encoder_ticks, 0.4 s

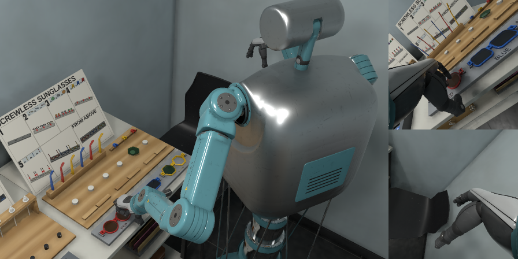R joints 35 10 -12 119 9 -112 16, 485 -201 309, 0 0 -100, 100 0 0, 96, tips 15 -12 123, 21 106 124, 4 106 125. L joints -56 34 16 115 -2 -30 61, 176 461 24, 4 -1 -100, -87 -49 -3, 31, tips 16 -15 108, 16 -78 108, 6 -43 74. Torso joints 425. Base. Camera -757 773 1264, 66 -38 -65, -45 -89 7
2442,2159,1916,3404,2152,777,2230,96,15,-12,123,21,106,124,4,106,125,1406,2438,2225,3352,2027,1707,2737,31,16,-15,108,16,-78,108,6,-43,74,425,0,0,2048

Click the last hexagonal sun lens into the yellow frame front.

2442,2159,1916,3404,2152,778,2230,96,15,-12,123,21,106,124,4,106,125,1377,2459,2241,3385,2031,1690,2761,31,16,-15,108,16,-79,109,6,-43,74,425,0,0,2048
